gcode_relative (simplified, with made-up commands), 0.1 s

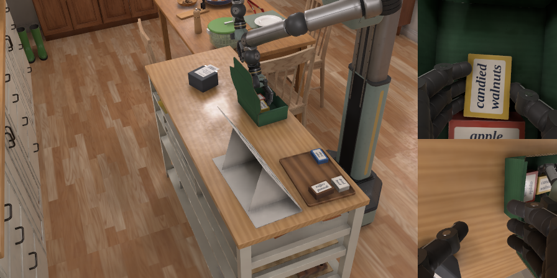R 476 -243 169, 6 38 -92, -4 93 38, 44, tips 0 -31 145, 23 30 147, 0 30 147, -23 30 147. L 489 -13 34, -2 40 -92, 100 1 -2, 45, tips 0 32 145, 23 -26 145, 0 -30 147, -23 -30 146. Base. Camera 1268 1581 1259, -23 -74 -63, -93 35 -7

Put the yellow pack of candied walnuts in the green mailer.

T1 G91 G1 X0.0 Y0.0 Z0.0 A0.0 B0.0 C0.0 S44.5
T2 G91 G1 X0.4 Y0.1 Z-1.2 A0.0 B0.0 C0.0 S30.1
T2 M100 (thumb) 0.0 2.4 1.3
T2 M100 (middle) 0.0 -1.8 0.4
T2 M100 (ring) 0.0 -1.6 0.9
